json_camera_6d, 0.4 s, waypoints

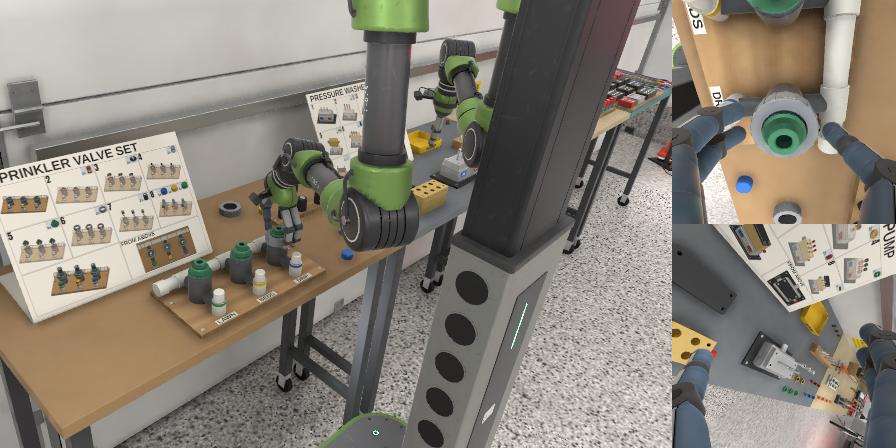R 274 -308 1640, -15 25 96, 0 -97 25, 126, tips 0 -75 146, 12 74 147, -12 74 147. L -134 23 1328, -10 86 50, -62 -45 64, 69, tips 0 44 145, 12 -42 147, -12 -42 147. Camera 792, 11 -86 -50
{"right": {"position": [0.274, -0.308, 1.640], "rotation": [-0.988, -0.037, -0.149, -0.001, -0.969, 0.248], "gripper": 0.126, "thumb": [0.000, -0.075, 0.146], "index": [0.012, 0.074, 0.147], "middle": [-0.012, 0.074, 0.147]}, "left": {"position": [-0.134, 0.023, 1.328], "rotation": [-0.778, 0.245, -0.579, -0.620, -0.447, 0.645], "gripper": 0.069, "thumb": [0.000, 0.044, 0.145], "index": [0.012, -0.042, 0.147], "middle": [-0.012, -0.042, 0.147]}}

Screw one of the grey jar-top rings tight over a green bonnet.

{"right": {"position": [0.274, -0.308, 1.640], "rotation": [-0.988, -0.038, -0.150, -0.001, -0.969, 0.249], "gripper": 0.126, "thumb": [0.000, -0.075, 0.146], "index": [0.012, 0.074, 0.147], "middle": [-0.012, 0.074, 0.147]}, "left": {"position": [-0.134, 0.024, 1.328], "rotation": [-0.159, 0.488, -0.858, -0.982, -0.168, 0.087], "gripper": 0.069, "thumb": [0.000, 0.044, 0.145], "index": [0.012, -0.043, 0.147], "middle": [-0.012, -0.042, 0.147]}}
